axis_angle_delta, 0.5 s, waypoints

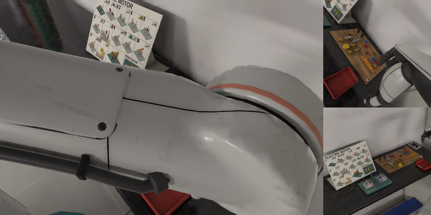R 411 -494 227, -1 1 -100, 100 6 -1, 73, tips 22 2 176, 22 130 178, 9 62 105, -14 57 94, -30 55 85. Base. Camera 185 -518 606, 60 33 -73, 47 -88 -1

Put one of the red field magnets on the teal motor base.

position: 13.9 5.1 -3.7; rotation: 0.00 -0.07 1.00 10.5; gripper: 4.7; thumb: 0.0 1.3 0.0; index: 0.0 -1.3 0.0; middle: 0.0 -0.1 0.0; ring: -0.1 0.0 0.0; little: 0.0 0.0 -0.1
base: 0.0 0.0 0.0
